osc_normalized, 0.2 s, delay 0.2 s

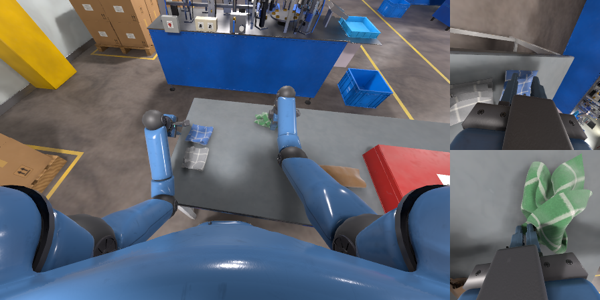R 673 -278 814, 0 0 -100, 99 -14 0, 11. L 591 237 890, 52 -8 -85, 84 -11 53, 30. Base. Head 0 58. Camera 98 0 1482, 53 0 -85, 0 -100 0

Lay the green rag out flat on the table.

[0.009, 0.004, 0.000, 0.000, 0.009, 0.000, 0.95, 0.000, 0.000, 0.000, 0.000, 0.000, 0.000, 0.36, 0.000, 0.000, 0.000, 0.000, 0.000]
